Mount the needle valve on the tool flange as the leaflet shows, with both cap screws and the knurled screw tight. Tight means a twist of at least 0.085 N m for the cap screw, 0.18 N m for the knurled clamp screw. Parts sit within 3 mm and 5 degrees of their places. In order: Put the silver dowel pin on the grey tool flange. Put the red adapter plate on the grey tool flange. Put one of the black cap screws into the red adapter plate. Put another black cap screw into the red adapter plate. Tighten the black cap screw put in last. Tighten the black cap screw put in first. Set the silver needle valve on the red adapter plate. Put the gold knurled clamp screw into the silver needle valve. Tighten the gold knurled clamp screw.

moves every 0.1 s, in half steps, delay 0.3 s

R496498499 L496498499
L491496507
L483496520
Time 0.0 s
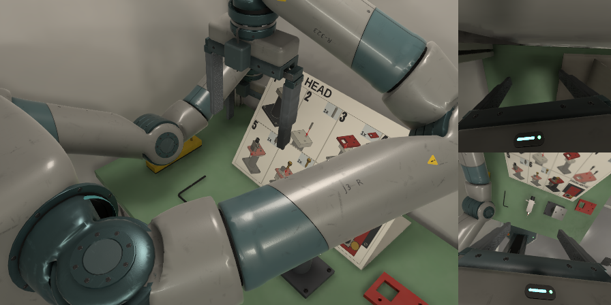C543 R505614385500600500577500437128e566585342 L511695482500600500577500437128e455656424

L476490531505500495500
L471486536512500487500
L473478537519500480500
L475470533526500475500
L482460526528500474500
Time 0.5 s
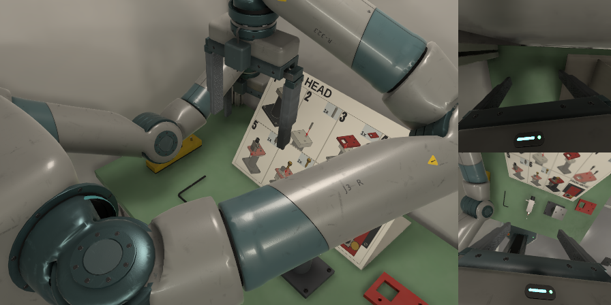C543 R505614385500600500578500437128e566585342 L509694485501600501577500437128e454656426

L488454515528500474500e464552485
L493452505526500475500e467544491
L494454497521500481500
L495464495514500486500
hold
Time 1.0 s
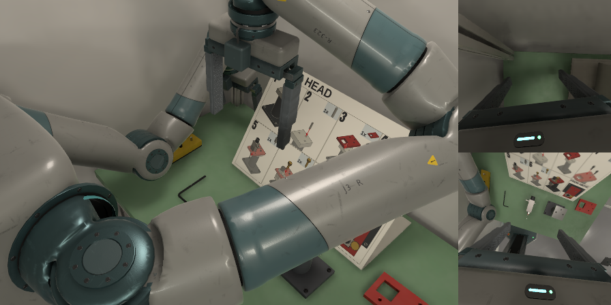C543 R504614385500600500578500437128e566585342 L505687491518597518577498437128e448666422

L498490498
hold
hold
hold
hold
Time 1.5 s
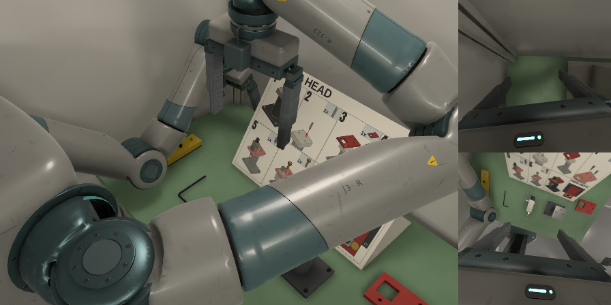C543 R505614385500600500578500437128e566585342 L505682490525593526577497436128e444671420

hold
L496496499
L494496499
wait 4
L498498500e492500513
Le482502526
Le473504537
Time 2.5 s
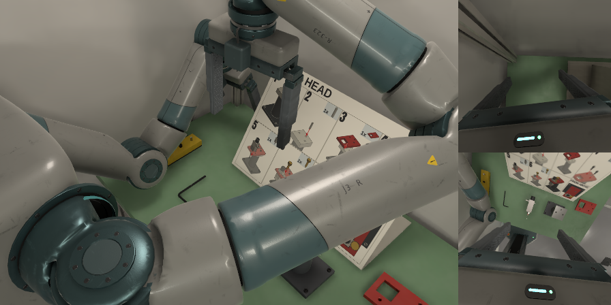C543 R504614385500600500578500437128e566585342 L505682490525593526577497436128e444671421

hold
hold
hold
hold
hold
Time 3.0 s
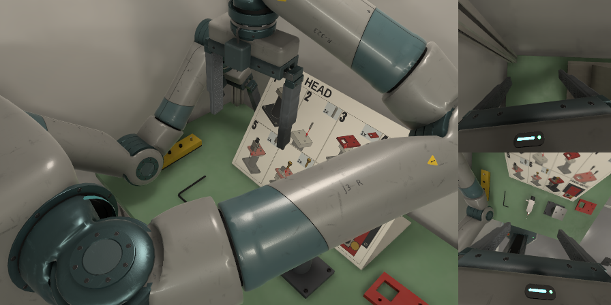C543 R504614385500600500578500437128e566585342 L505682490525593526577497437128e441672424

B493499502
B479498505
B463496508
B453495510
B451495510
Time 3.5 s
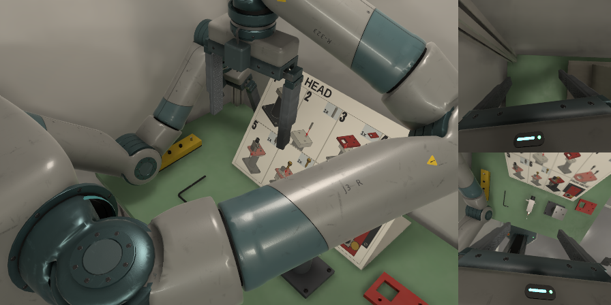C543 R504614385499600500578500437128e565585342 L503683490525593526577497437128e440672424

B458495509
B473497506
hold
hold
hold
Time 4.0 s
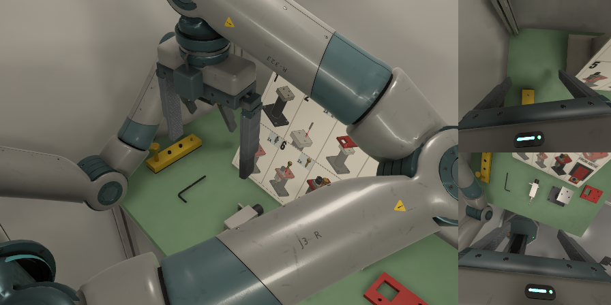C543 R488613366500600501580500440128e553585328 L485681472525593527579497439128e425672406

hold
hold
hold
hold
hold
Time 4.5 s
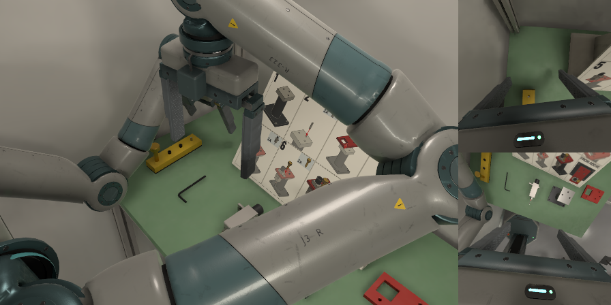C543 R489614368500600500580500440128e552585327 L485682473524593527580497439128e423672405

hold
hold
hold
hold
hold
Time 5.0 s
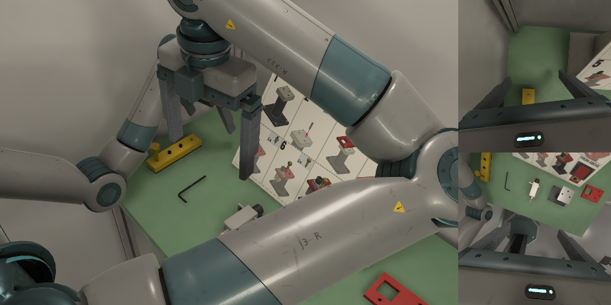C543 R489614367500600500580500440128e552585327 L485682473524593527580497439128e423672405

R498498500500500500460 L499498496507504493500
R498498500500500500460 L497498492516508486500
R496498499500500500460 L494494483529514480500
R494498499500500500460 L489486474542516475500
R496498499500500500460 L482474469550514476500
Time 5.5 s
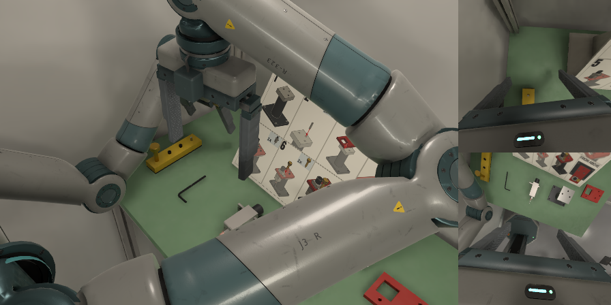C543 R489614367500600500580500440110e552585327 L485682472526592528579496439128e423672404

R496498499500500500469 L475464464553512479500
L471456458553510481500
L474452450553508483500
L476452440551508483500
R495502503 L479456433551508483500
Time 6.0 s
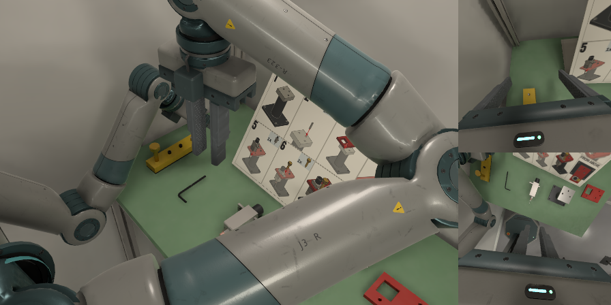C543 R489614367499600500580500440026e552585327 L482678467542575551573505431128e411687394

R491514523e497492504 L482462423547508480500
R485530548500502498500e493478509 L484470413543508478500
R479550578e485464518 L485476405538510475500
R474564599500504500500e478458531 L481484401534512472500
R474570614502504500500e471452538 L477496400530516470500
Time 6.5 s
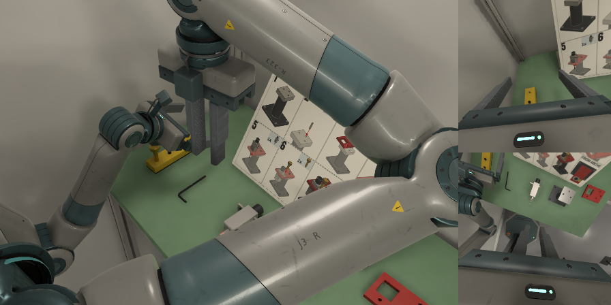C543 R488615369499600500580500440026e551585327 L478669454553548570570521432128e395699380

R480570618502506500500e467462550 L473506399527518467500
R482572619502506498500e465492562 L465514398523520465500
R482574619502506498500e462520574 L457516401519520462500
R480576616504506499500 L442516405517520462500
R478576616504506501500 L429514414515518464500
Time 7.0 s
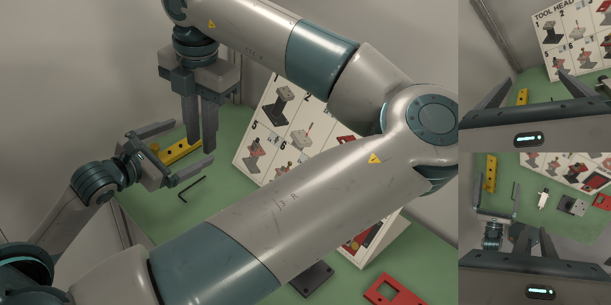C543 R484628389500600499578500438026e547577334 L474668435566520572569522431128e371707361

R478576616504506501500 L416514422515518466500
R478578618502506500500 L407514427514516468500
R480580618502506498500 L400512434514514470500
R478582618502506498500 L399512444514512474500
R476584616 L415510458511508479500
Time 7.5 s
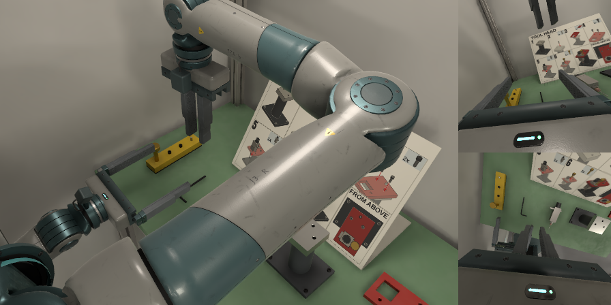C543 R480643413499600499575500434026e538583349 L461671417577495564564514424128e341706341

R474584616502506498500 L437508471508504485500
R474586618 L464504483
R476586620504506499500
R478590618504506499500 L492500497
R478590614504506499500
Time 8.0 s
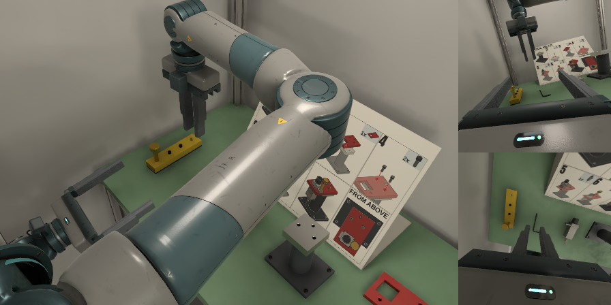C543 R476660437500600498573499431026e525593366 L444673407579478557560510421128e324695319

R480588600502506500500
R484582587
R490570561504504499500
R493554539504504499500
R496534518
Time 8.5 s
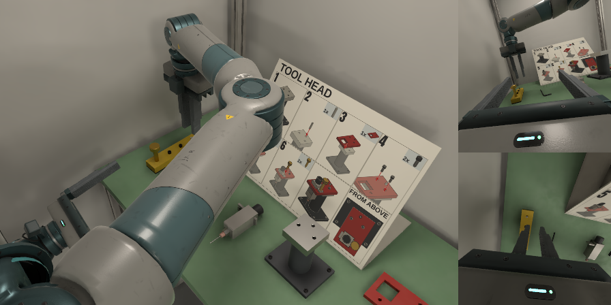C543 R472678460500600498570499429026e505604380 L443673407578477558561509421128e324694315

hold
hold
hold
hold
hold
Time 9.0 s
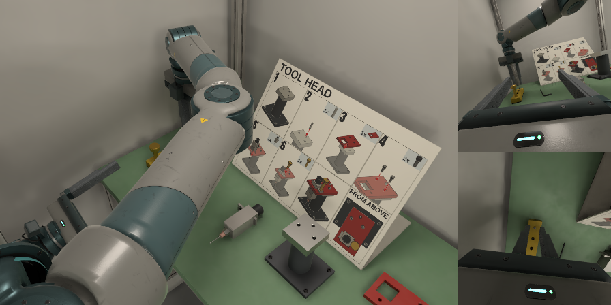C543 R471687466500600500569500427026e493611385 L443673407578477558561509421128e324694315

R500498498
L503498496
hold
hold
L503500496
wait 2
L500498498
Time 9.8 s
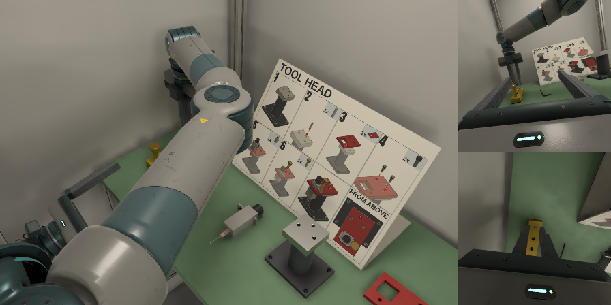C543 R471687467500600500569500427026e493611385 L443673407578477558561509421128e324694315

R501500496
R499512494
R499526492
R501532492
R501528494
hold
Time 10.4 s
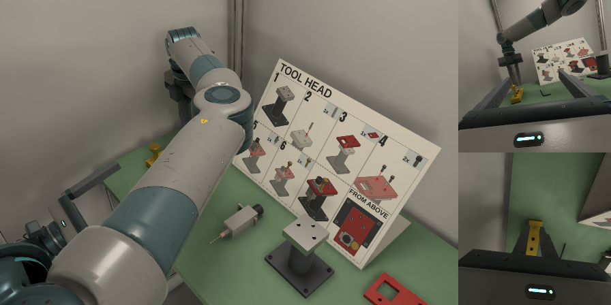C543 R471688466500600500569500427026e494611385 L443673407578477558561509421128e324694315

R500506498
hold
hold
hold
hold
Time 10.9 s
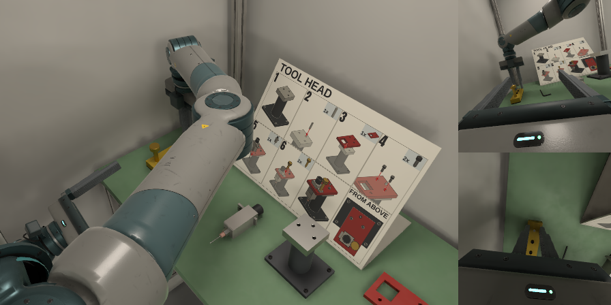C543 R471693466500600500569500427026e494614385 L443673407578477558561509421128e324694315

R501498496
R501496494
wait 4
R498496498
R496496499502500502500
hold
R498498500
R500498498500500500500
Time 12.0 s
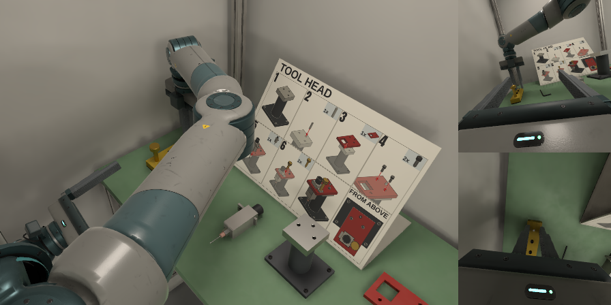C543 R471693465500600500569500427026e494614384 L443673407578477558561509421128e324694315

R500498498
hold
hold
R500498498500500500474
hold
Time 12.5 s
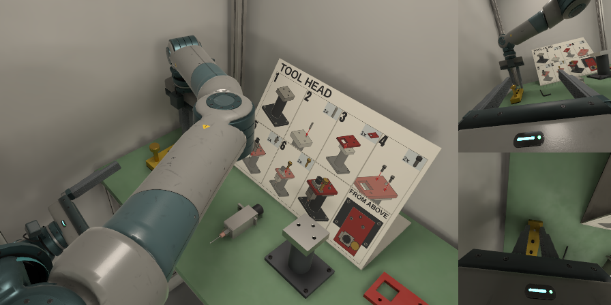C543 R470693466499600500569501427026e494614384 L443673407578477558561509421128e324694315

hold
hold
R501486496
R501464496
R503434492
R508404485
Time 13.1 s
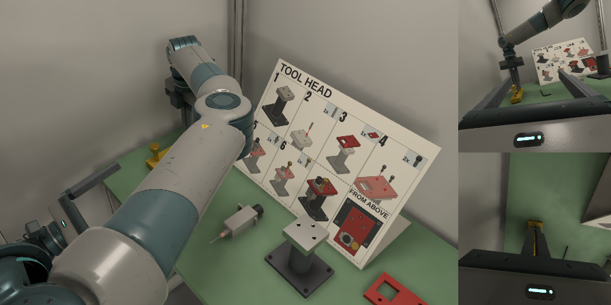C543 R470693466500600500569500427005e494614385 L443673407578477558561509421128e324694315

R518386470
R531376448
R548384428e594442450
R563402410
R577424397
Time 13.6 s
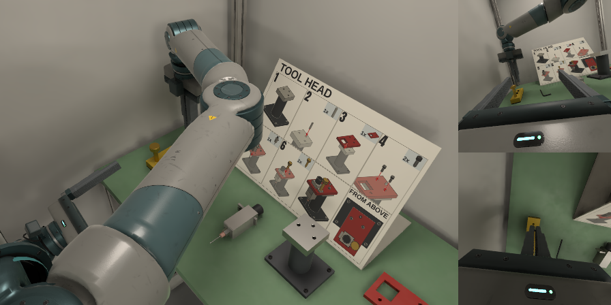C543 R471680464500600501569501427005e499606383 L443673407578477557561509421128e324694315

R584442388
R587454383
R585462376
R585466376
R585468378
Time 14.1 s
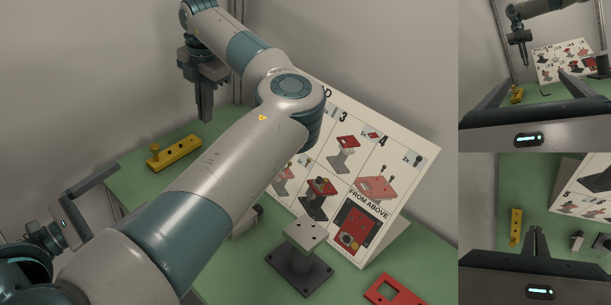C543 R484661448500600501569501427005e520596370 L443673407578477557561509421128e324694315

R587474379
R585482378
R585486378
R583488378
R583490378
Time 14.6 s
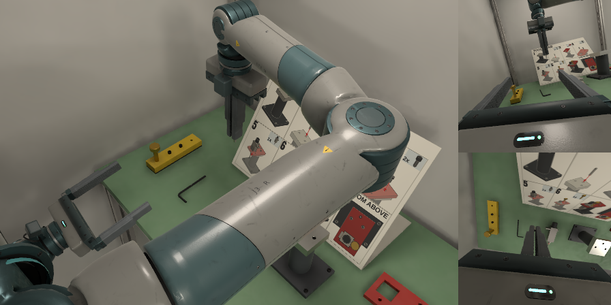C543 R501654424500600501569501427005e541593348 L444673407579477557561510421128e324694315

R583496378
R583504378e544504369
R581510380
R574518385
R569528394
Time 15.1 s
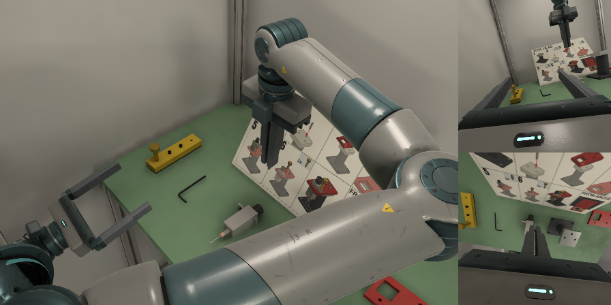C543 R519652399500600501569501427005e554594322 L444673407579477557561510421128e324694315

R554536413498500498500
R536540440
R517534466
R504522484
hold
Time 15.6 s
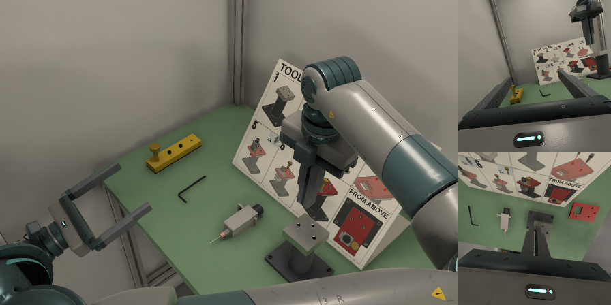C543 R534656377499600501569501427005e560597297 L444673406578477557561510421128e324693315

hold
hold
hold
hold
R496498501
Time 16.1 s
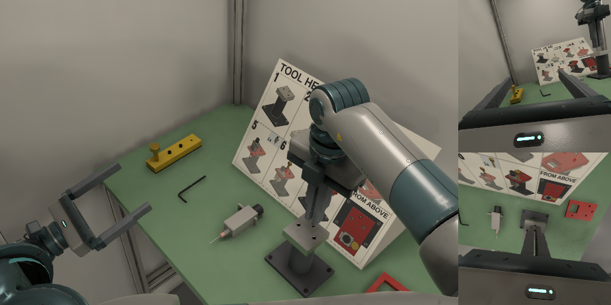C543 R537661373500600500569500427005e561599292 L444673407578477557561510421128e324693315

R495498503
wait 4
R500500498
R502502498
R502508498
R500512498
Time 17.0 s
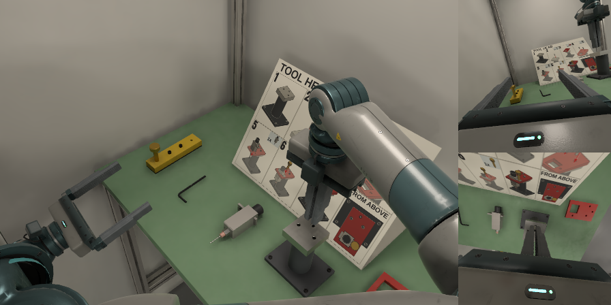C543 R537661373500600500569500427005e561599292 L444673407578477557561510421128e324693315

R498518500
R498518500
R498514500
hold
hold
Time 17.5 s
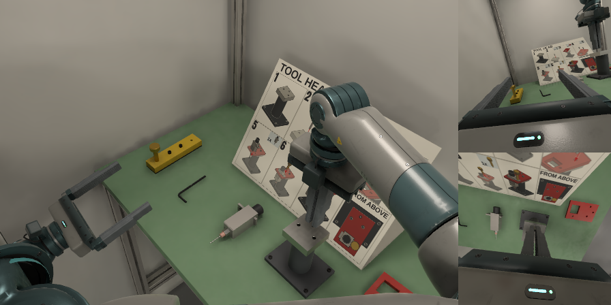C543 R537664373500600500569500427005e561600292 L444673407578477558561510421128e324693315

hold
R496498499500500500540
R496498499500500500540
R496498499500500500540
R498498500500500500540
R498498500500500500540
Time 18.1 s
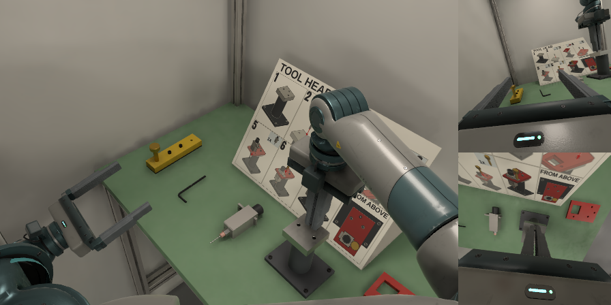C543 R537665373500600500569500427016e561601292 L444673407578477557561510421128e324693315

R498498500500500500511
R498494500
R498476502
R498454502500502500500
R505434497500510500500e498464498
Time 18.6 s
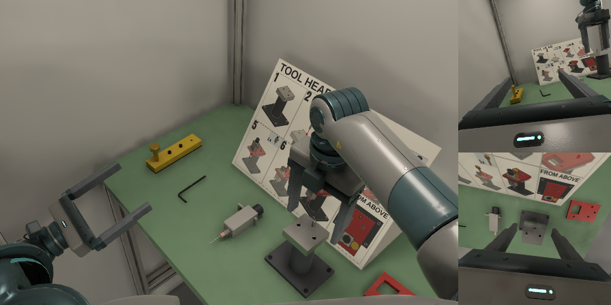C543 R537665373500600500569500427094e561601292 L444673407578477557561510421128e324693315

R514424486500522500500 Le499502504
R536436473500542500500e500470468
R558458459500560500500e501484452
R580498446498574500500
R593528442498582500500
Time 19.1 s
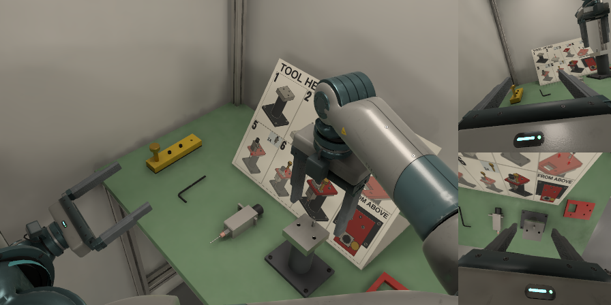C543 R538657373500600500565500424094e561596291 L444674407578477558561510421128e324695316

R595552440500584500500
R591568440500586500500
R587578439500586498500
R587582441500588498500
R584586447500586498500
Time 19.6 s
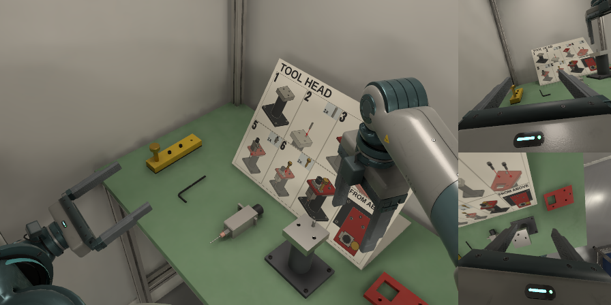C543 R554656363499600500522500402094e561597279 L444673407578477557561510421128e324693315

R581588452500586498500
R568586457500582500500e495522475
R555582463500578498500
R538568473500562498500
R524554483500544498500
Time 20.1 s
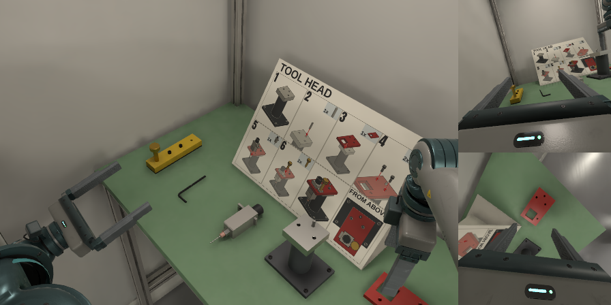C543 R572673352499600500461500408094e560603268 L444673407578477557561510421128e324693315

R513530492500524498500
R505514497
hold
hold
R498498500500500500500
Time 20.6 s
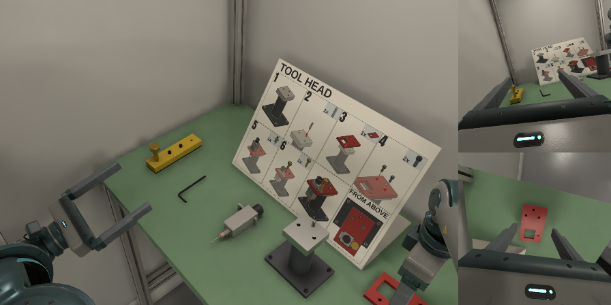C543 R580687346499600500428500431094e559607265 L444673407578477557561510421128e324693315

hold
hold
R501512504
R505526507
R505540507
R503544505
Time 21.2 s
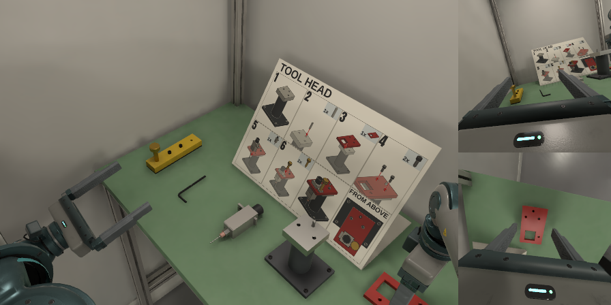C543 R581688346499600500426500432094e559607266 L444673407578477557561510421128e324693315

R502538502
R500530502
R498518500
R498508500
hold
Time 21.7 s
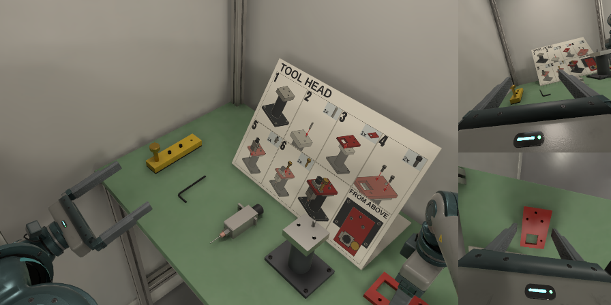C543 R582696348499600500426499432094e559610268 L444673407578477558561510421128e324693315

hold
hold
R498496500500500498460
R498496500500500498460
R498498500500500500460
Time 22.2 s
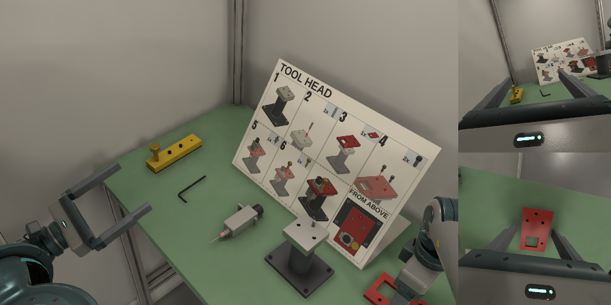C543 R582698348499600500426500432094e559611268 L444673407578477557561510421128e324693315

R496498499500500500490
R496484499500500500490
R496462501500500500490
R491430505500492500500
R478400511500480500500
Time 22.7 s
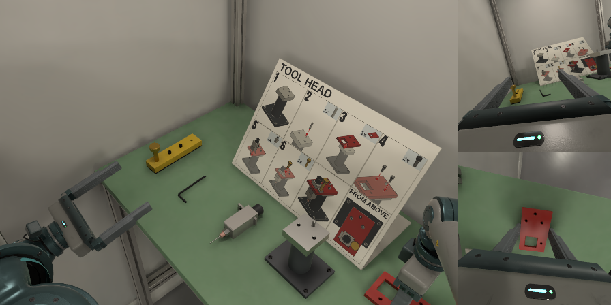C543 R582698348500600500426500432074e559611268 L444673407578477558561510421128e324693315

R460384515500462500500
R443382518500442500500
R427388520500428500500e503460506
R412394526500418500500
R401402531500414500500
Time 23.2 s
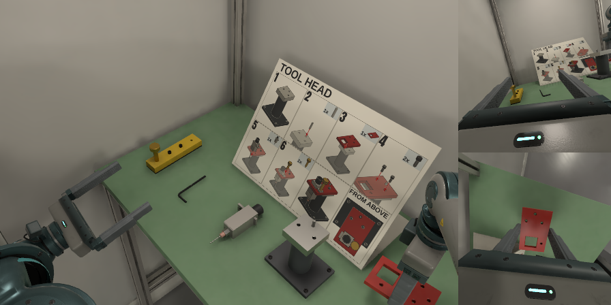C543 R578682349500600500436500423074e559607267 L444673407578477557561510421128e324693315

R394412536500412500500
R390422538498412500500
R386430539498412500500
R379440540498412500500e506476559
R375452542500412502500e503474567
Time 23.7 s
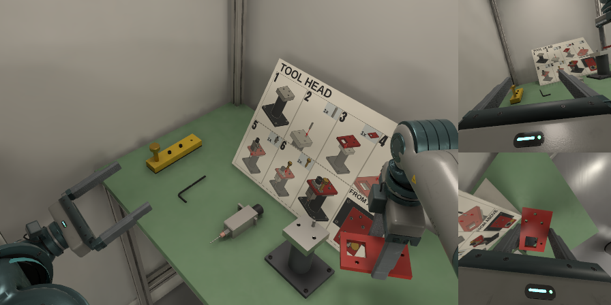C543 R561663355500600501488501401074e560600269 L444673407578477558561510421128e324693315

R383476541500418502500 Le499506504
R403508533500428502500
R430530525500444500500
R460544513500464500500
R479536505502480500500
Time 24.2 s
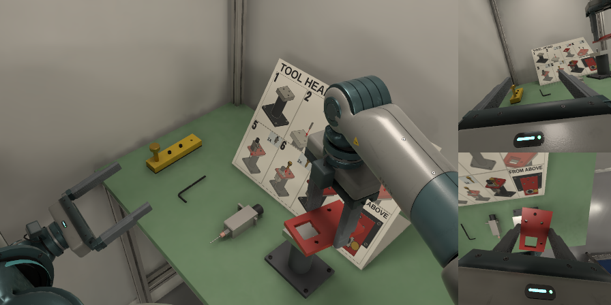C543 R536654364501600500551500414074e561595284 L444673407578477558561509421128e324694316

hold
hold
hold
hold
R494500499498500500500
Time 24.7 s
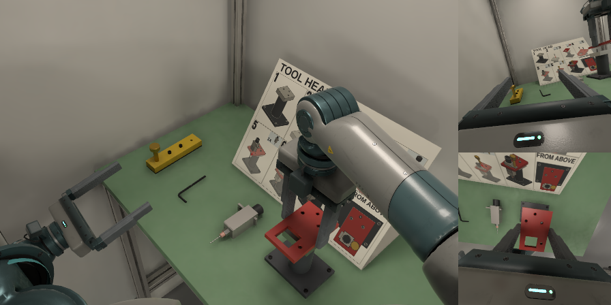C543 R531660366500600501564500423074e561597287 L444673407578477557561510421128e324693315

R490504497498500502500
R488504496
hold
hold
hold
hold
